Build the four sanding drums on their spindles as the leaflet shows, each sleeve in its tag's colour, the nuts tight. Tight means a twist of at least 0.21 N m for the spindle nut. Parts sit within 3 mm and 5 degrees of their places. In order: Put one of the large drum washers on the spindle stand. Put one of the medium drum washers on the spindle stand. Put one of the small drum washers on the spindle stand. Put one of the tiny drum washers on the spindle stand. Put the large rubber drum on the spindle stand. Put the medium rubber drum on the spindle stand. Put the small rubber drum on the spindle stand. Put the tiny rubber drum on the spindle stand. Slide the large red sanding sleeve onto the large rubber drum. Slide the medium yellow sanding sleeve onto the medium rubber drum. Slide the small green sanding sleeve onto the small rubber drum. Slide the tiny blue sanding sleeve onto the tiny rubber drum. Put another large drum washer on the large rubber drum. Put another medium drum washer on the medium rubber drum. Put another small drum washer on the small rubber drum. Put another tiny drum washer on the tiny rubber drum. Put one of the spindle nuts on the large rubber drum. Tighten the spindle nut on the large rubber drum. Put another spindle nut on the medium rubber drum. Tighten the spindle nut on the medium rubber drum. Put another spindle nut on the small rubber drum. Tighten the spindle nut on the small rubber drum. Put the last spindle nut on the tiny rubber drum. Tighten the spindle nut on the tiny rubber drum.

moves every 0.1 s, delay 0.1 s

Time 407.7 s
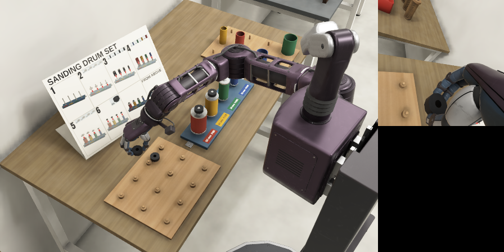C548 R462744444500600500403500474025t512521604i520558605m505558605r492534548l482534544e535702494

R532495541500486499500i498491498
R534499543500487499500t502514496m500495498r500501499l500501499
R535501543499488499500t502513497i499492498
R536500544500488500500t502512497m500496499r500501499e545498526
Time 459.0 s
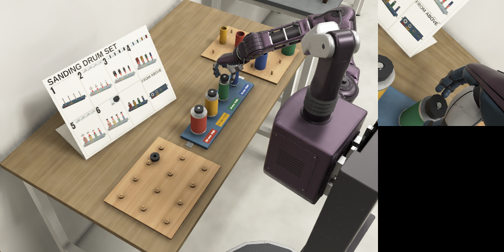C548 R532752533500600500421500561043t512511604i520567605m506567605r492533555l482532550e615687519

R499481497
R492473489500499500500
R479477475500497500500
R467485461500496499500
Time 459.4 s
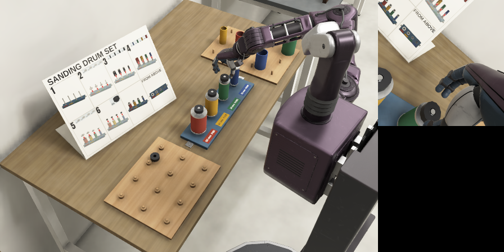C548 R530744530500600500420500560043t512511604i520567605m506567605r492533556l482532550e615685518

R462493456500495499500e460492507
R461498455500495500500e455493505
R462500455500495500500e451495502
R462500454500495500500e449496499
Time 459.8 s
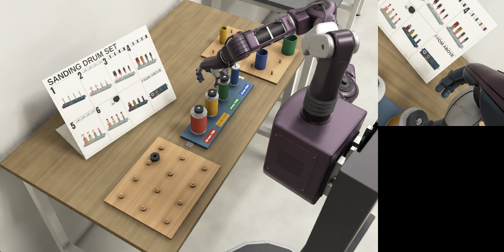C548 R515742514500600500416500555043t512511604i520567605m506567605r492533556l482532550e600682521

R462500454500494500500e449497496
R462500455500495501500e449497492
R462500455500495501500e450498489
R463499455500495500500e450499485
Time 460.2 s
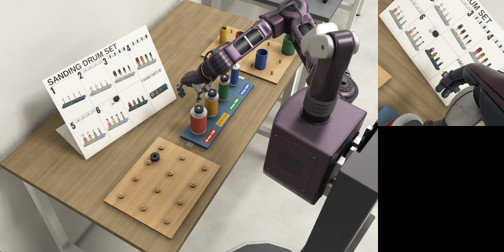C548 R499742496500600500413500548043t512511604i520567605m506567605r492533556l482532550e578680519

R463499454500495500500e450500481
R463501455500494500500e452502478
R463504455500493501500e455506476
R465513458500493501500e458510474
